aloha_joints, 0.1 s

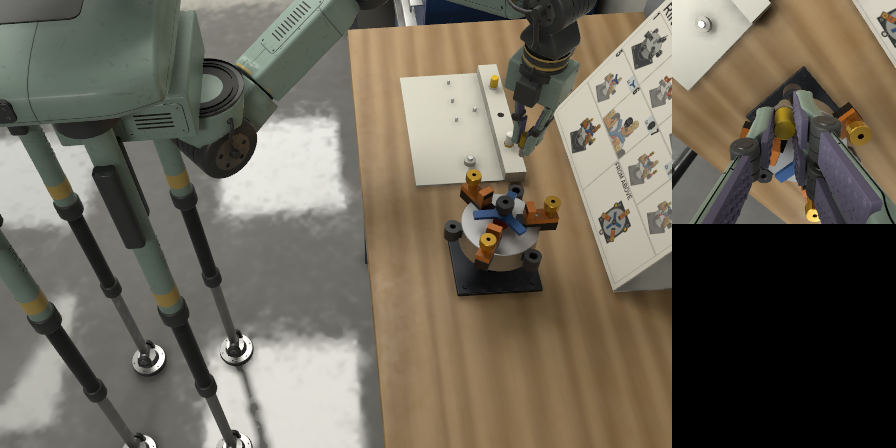R joints -39 117 75 86 -117 -105 79, 720 -86 208, 0 1 -100, 74 -68 0, 13. Torso joints 605. Base. Camera 409 -854 1009, 1 61 -79, 100 -6 -4
[-0.681, 2.047, 1.317, 1.499, -2.041, -1.834, 1.373, 0.11, 0.605, 0.000, 0.000, 0.000]

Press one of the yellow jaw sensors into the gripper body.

[-0.664, 2.009, 1.360, 1.573, -2.015, -1.766, 1.245, 0.06, 0.607, 0.000, 0.000, 0.000]
